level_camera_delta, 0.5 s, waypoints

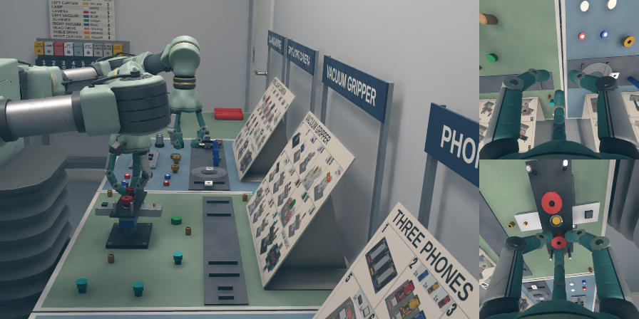R -230 413 1139, 0 100 0, -80 0 60, 24, tips 0 -20 147, 18 9 146, -16 10 147. L -138 374 1406, 0 100 0, -50 0 87, 35, tips 0 25 147, 23 -13 146, -22 -13 146. Base. Camera 523, 1 28 96, 100 -4 0

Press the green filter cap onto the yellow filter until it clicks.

R503454458501519500503t500499500i500500500m498501500 L499522432500530500501t500500500i500500500m500500500 B500500500
